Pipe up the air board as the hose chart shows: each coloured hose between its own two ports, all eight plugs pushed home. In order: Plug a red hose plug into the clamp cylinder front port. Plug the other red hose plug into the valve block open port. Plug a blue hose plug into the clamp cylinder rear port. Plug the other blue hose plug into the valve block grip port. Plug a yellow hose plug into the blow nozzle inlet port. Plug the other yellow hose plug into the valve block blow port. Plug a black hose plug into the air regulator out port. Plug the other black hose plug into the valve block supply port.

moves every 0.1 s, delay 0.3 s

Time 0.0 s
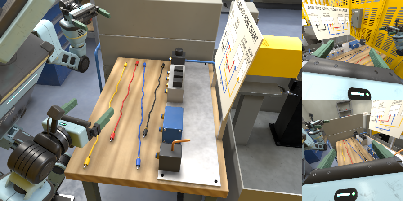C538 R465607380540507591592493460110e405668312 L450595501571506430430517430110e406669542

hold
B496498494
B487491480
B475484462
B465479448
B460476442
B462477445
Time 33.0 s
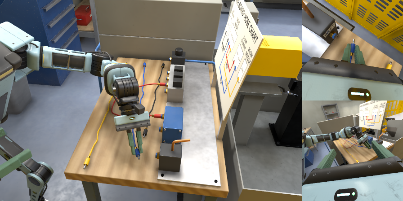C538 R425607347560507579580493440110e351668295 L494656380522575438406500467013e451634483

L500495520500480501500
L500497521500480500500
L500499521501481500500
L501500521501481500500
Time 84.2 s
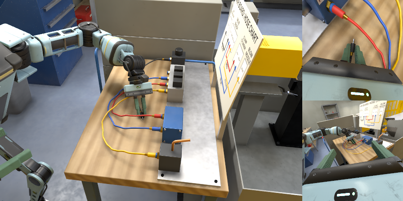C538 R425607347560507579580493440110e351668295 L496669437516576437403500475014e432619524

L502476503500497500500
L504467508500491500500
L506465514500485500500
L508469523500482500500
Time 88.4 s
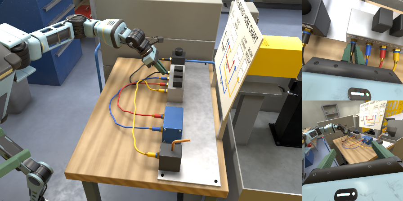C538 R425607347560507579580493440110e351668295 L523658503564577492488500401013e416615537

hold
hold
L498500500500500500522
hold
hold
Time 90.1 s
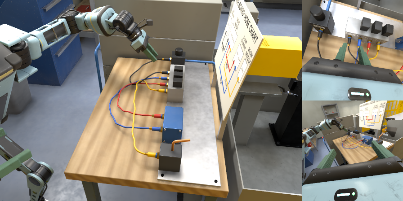C538 R425607347560507579580493440110e351668295 L508634500565576492488500401035e407612542

hold
hold
hold
hold
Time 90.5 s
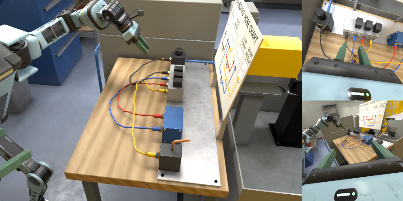C538 R425607347560507579580493440110e351668295 L501626497565576492488500401035e406611542

hold
hold
hold
hold
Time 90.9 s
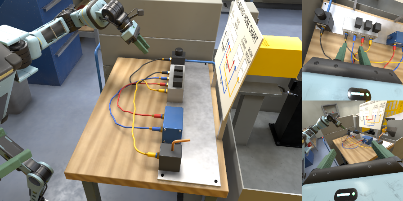C538 R425607347560507579580493440110e351668295 L501626497564576492488500401035e406611542

hold
hold
hold
hold
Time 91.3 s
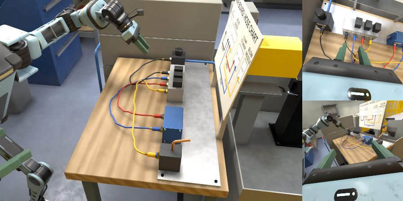C538 R425607347560507579580493440110e351668295 L501626497564576492488500401035e406611542

done
